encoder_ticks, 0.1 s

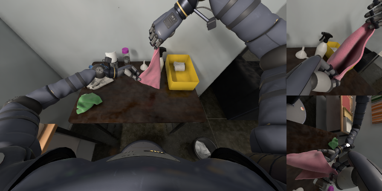R joints 95 35 -72 87 113 -78 -87, 564 -68 1051, 51 19 -84, -62 76 -20, 0, tips 17 44 122, 22 59 126, 4 54 124, -12 52 122, -28 54 110. L joints 55 46 -70 99 114 -29 20, 520 22 875, -33 -83 -45, -93 38 0, 0, tips 15 -37 126, 21 -53 126, 3 -50 127, -13 -47 122, -27 -49 109. Torso joints 603. Base. Head 0 57. Camera 120 0 1300, 54 0 -84, 0 -100 0
3127,2445,1226,3042,3335,1158,1058,0,17,44,122,22,59,126,4,54,124,-12,52,122,-28,54,110,2677,2571,1255,3169,3347,1713,2276,0,15,-37,126,21,-53,126,3,-50,127,-13,-47,122,-27,-49,109,603,0,0,2048,2049,2701

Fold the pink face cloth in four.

3135,2457,1212,3074,3310,1181,1167,0,16,51,119,21,51,122,4,53,123,-12,52,122,-28,54,110,2710,2589,1234,3183,3310,1700,2305,0,16,-58,118,20,-41,122,4,-44,124,-13,-48,122,-28,-49,109,603,0,0,2048,2049,2701
